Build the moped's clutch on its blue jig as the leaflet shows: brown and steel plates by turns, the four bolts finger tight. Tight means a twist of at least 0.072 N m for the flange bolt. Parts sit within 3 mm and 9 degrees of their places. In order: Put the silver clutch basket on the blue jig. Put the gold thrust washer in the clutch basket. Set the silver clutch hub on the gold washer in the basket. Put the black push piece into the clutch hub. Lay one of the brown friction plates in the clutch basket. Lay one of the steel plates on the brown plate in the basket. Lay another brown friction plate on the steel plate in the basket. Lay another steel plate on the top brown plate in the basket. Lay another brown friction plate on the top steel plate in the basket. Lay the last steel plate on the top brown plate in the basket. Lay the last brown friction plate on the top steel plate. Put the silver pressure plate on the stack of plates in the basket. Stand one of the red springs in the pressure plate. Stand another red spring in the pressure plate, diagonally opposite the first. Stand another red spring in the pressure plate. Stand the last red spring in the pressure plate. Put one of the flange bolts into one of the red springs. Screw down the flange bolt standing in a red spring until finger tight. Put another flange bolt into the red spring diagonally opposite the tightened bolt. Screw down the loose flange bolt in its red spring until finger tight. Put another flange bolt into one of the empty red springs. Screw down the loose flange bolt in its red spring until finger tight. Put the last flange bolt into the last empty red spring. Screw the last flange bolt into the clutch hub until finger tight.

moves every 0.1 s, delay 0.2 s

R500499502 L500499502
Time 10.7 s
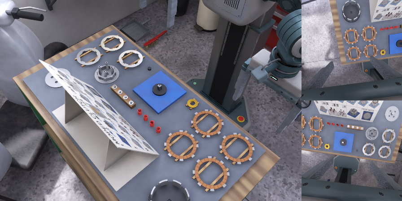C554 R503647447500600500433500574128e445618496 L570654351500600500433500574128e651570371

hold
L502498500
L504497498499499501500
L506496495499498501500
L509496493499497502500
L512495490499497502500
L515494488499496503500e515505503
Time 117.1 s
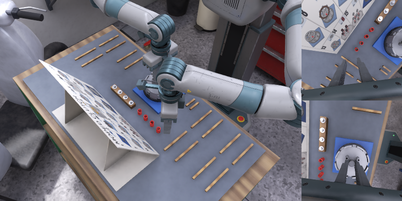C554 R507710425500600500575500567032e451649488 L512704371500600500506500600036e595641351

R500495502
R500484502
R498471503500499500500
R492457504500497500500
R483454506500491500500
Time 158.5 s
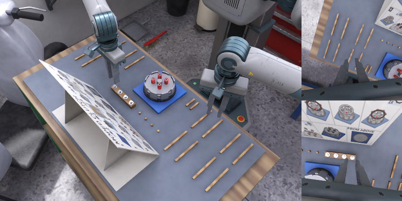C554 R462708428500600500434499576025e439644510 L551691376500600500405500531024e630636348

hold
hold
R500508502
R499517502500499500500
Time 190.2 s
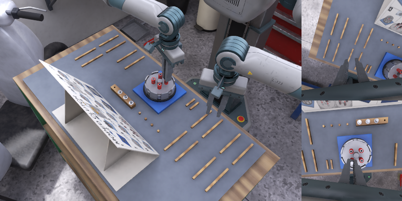C554 R514703424500600500471500596010e452634483 L550691376500600500405500531024e630634348

R500499502500574500500
R500499502500574500500
R500499501500574500500
R500499501500575500500
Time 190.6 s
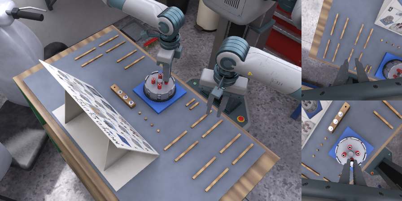C554 R514703424500600500551500586010e452635483 L550691376500600500405500531024e629636348

R500500501500575500500
R500499502500575500500
R500499502500574500500
R500499502500574500500
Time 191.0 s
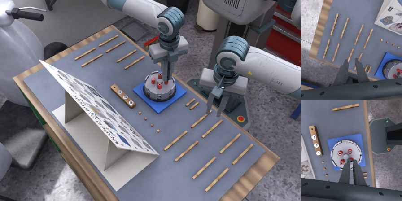C554 R513703424500600500598500520010e452636483 L550691376500600500405500531024e629636348

R500499502500574500500
R500499502500575500500
R500499502500575501500
R500499501500575501500
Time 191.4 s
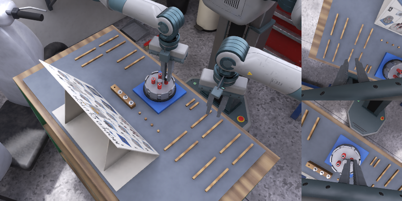C554 R513703424500600500581500442010e452639483 L550691376500600500405500531024e629636348

R501499501500574500500
R501499501500574500500
R501499501499573500500
R501499502500558500500
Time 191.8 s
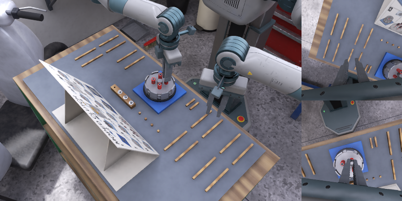C554 R513703424500600500511500401010e453641483 L550691376500600500405500531024e629636348

R501499501500536500500
R501499501500516500500
hold
hold
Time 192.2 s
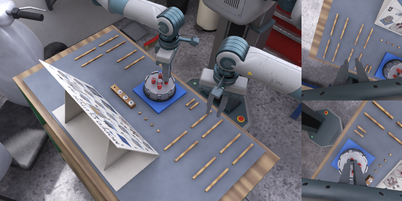C554 R513703425499600500462500408010e453643483 L550691376500600500405500531024e629636348

hold
R500499501500500500514
R500499501500500500510
hold
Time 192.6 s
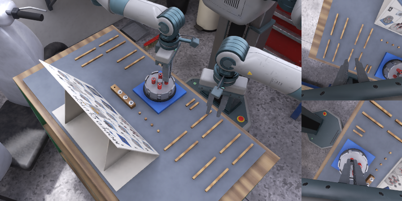C554 R514703424499600500461500408024e453643483 L550691376500600500405500531024e629636348

R500499502
R500499502499493500500
R500499502500472500500
R500499501500451500500
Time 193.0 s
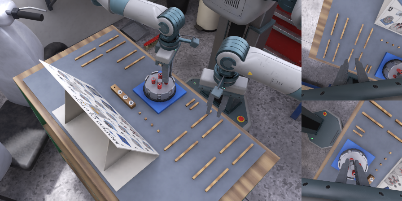C554 R514703424499600500462500408020e453643483 L550691376500600500405500531024e629636348

R500499501500435500500
R500499501500429500500e499490500
R500499502500426500500
R500499502500426500500
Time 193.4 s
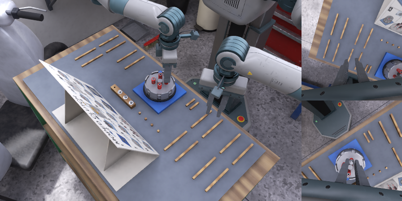C554 R513703424499600500522500402020e453641483 L550691376500600500405500531024e629636348

R500499502500425500500
R500499502500426500500
R500499502500426500500
R501500501500426500500
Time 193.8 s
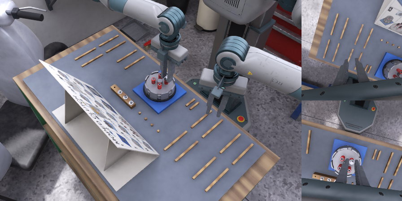C554 R513703424499600500587500451020e452638483 L550691376500600500405500531024e629635348

R501499501500425500500
R501499501501425500500
R500499501501425500500
R500499501501426500500
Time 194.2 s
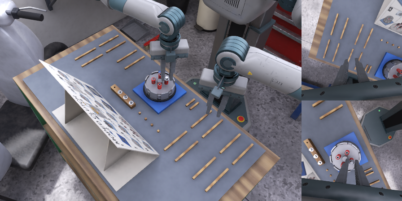C554 R514703424500600500595501531020e452636483 L550691376500600500405500531024e629635348

R500499501500426500500
R500499501500426499500
R500500502500425499500e499493501
R500500502500425500500
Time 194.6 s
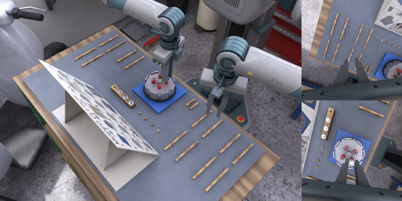C554 R514703424500600500542500591020e452635482 L550691376500600500405500531024e629635348

R500499502500425500500
R500499502500426500500
R500499502500426500500
R499499502500426500500
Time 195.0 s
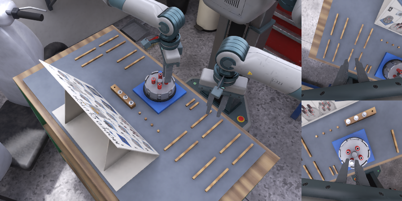C554 R514703424500600500460500592020e452633483 L550691376500600500405500531024e629635348

R499499502500426500500
R500499502500426500500
R500499502500429500500
R500499501500448501500
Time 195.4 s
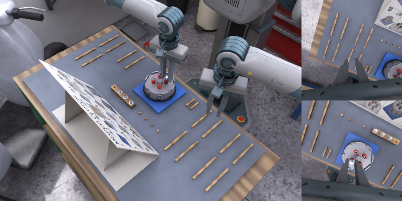C554 R513703425500600500406500533020e452632483 L550691376500600500405500531024e629635348

R500499501500471501480
hold
R500499501500497500500
hold
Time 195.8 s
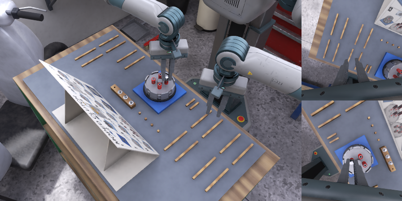C554 R514703425499600500401499489010e452631483 L550691376500600500405500531024e629635348

R500499502500504500500
R500499502500523500500
R500499501500545500500
R500499501500562500500
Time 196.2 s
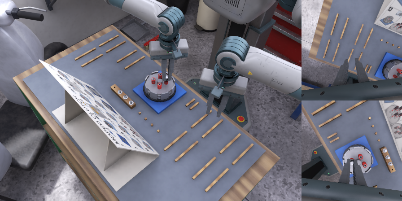C554 R514703425499600500400499494010e452631483 L550691376500600500405500531024e629635348

R500499501500571500500
R500500501499573500500e500502500
R500500501499574500500
R500500501499574500500
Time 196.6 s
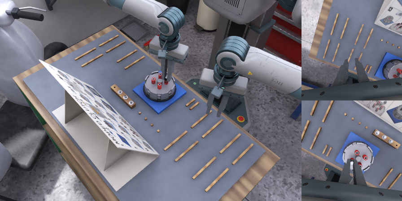C554 R514703425500600501422499562010e452633483 L550691376500600500405500531024e629635348

R500500501500575500500
R500500501499575500500
R500500502499575500500
R500500502499574500500
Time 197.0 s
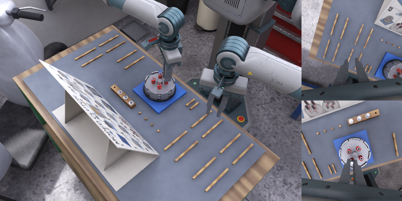C554 R514703424500600501493499600010e452633483 L550691376500600500405500531024e629636348

R500499502500574500500
R500499502500574500500
R500499502500575500500
R500499502500575501500
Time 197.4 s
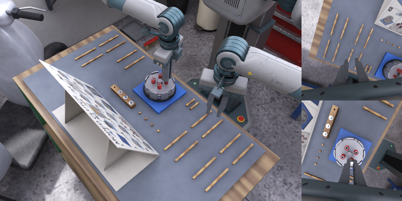C554 R514703424500600500569500573010e452635483 L550691376500600500405500531024e629636348

R500499502500575501500
R500499502500574501500
R500499502500574500500
R500499502500574500500
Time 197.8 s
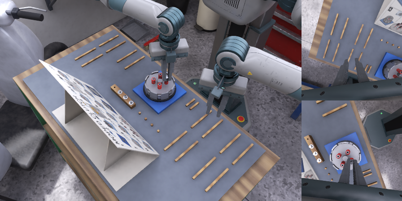C554 R513703424500600500600500498010e452637483 L550691376500600500405500531024e629636348

R500499502500575500500
R501499502500575501500
R501499501500575501500
R501499501500574500500
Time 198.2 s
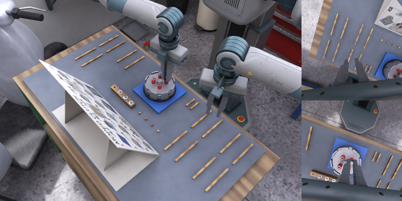C554 R513703424500600500566500425010e452640483 L550691376500600500405500531024e629636348

R500499501500574500500e501505500
R500499501499573500500
R500499501499556500500
R500499501500533500500
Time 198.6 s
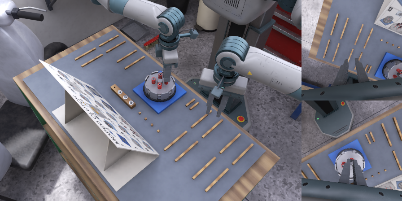C554 R513703425500600500489500401010e453642483 L550691376500600500405500531024e629635348

R500499501500514500500
hold
hold
hold
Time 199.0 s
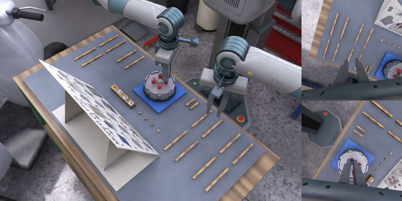C554 R513703425500600500461500408010e453643483 L550691376500600500405500531024e629635348

R500499501500500500515
R500499501500500500513
hold
hold
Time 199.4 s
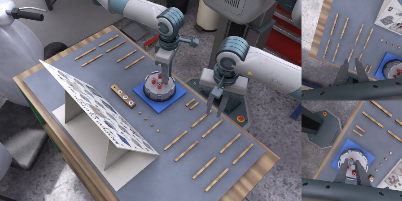C554 R513703424500600500461500408023e453643483 L550691376500600500405500531024e629635348

R501499502500491500500
R501499502500470500500
R501499502500449500500
R500499501500435500500
R500500501500429500500
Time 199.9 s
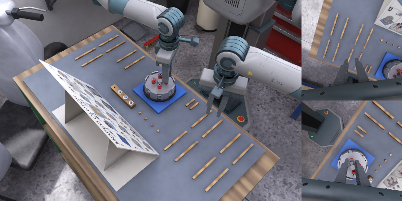C554 R513703425500600500477500403023e453642483 L550691376500600500405500531024e629635348

R500500502500426500500
R500500502500426500500
R500499502500426500500
R500499501500426500500
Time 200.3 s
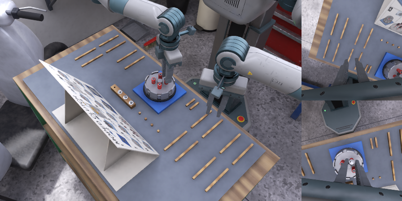C554 R513703424499600500552501415023e453640483 L550691376500600500405500531024e629635348

R500499501500425499500
R500499501500425499500
R500499501500426499500e499493501
R500499502500426500500
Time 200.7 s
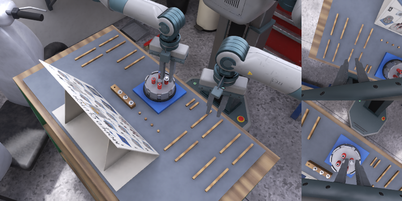C554 R513703424500600500598500481023e452638483 L550691376500600500405500531024e629635348

R500499502500426500500
R500499502500426500500
R500499501500426500500
R500499501500426500500
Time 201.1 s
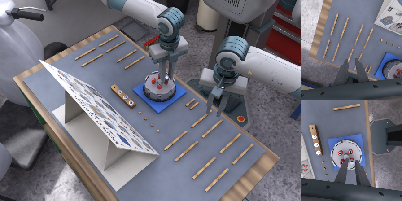C554 R513703424500600500580500560023e452635483 L550691376500600500405500531024e630635348

R500499501500426500500
R500499502500425500500
R500499502500425500500
R500499502500426500500
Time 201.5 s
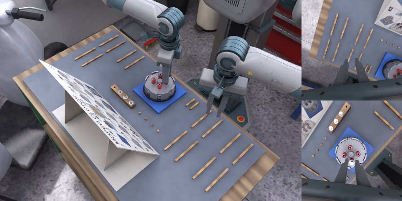C554 R514703424500600500511500599023e452634483 L550691376500600500405500531024e630635348

R500500501500426500500
R500501501501426500500
R500502501501426500500
R500502501500426500500
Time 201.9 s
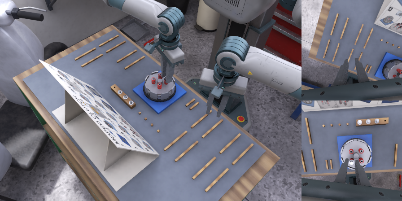C554 R514703424500600500434500575023e452633483 L550691376500600500405500531024e630635348

R500503501500426500500
R500503502500425500500
R501503502500429500500
R501502501500448500500
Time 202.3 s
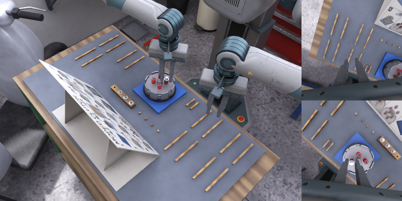C554 R513705424500600500400500502023e452632483 L550691376500600500405500531024e630635348

R501501501500471500477
hold
hold
hold
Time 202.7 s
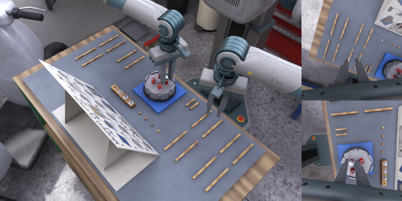C554 R514705424500600501414500449018e452632482 L550691376500600500405500531024e630635348

R500499501499504500500
R500499502499523500500
R500499502499546500500e500500500
R500499502500563500500
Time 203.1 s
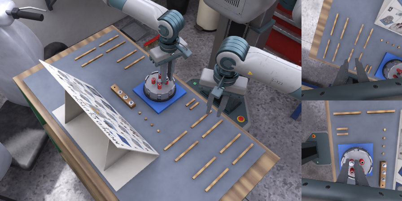C554 R514705424500600500413500450017e452632483 L550691376500600500405500531024e630635348

R500499502500571500500
R500499502500573500500
R501499502500574500500
R501499502500575500500
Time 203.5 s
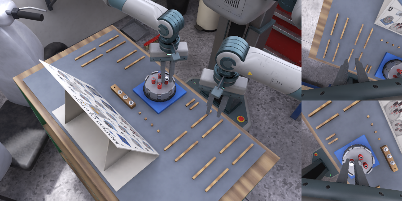C554 R514705424500600500401500515017e452633483 L550691376500600500405500531024e629636348

R501499502500575500500
R501499502500575500500
R501499502500575500500
R501499502500575500500
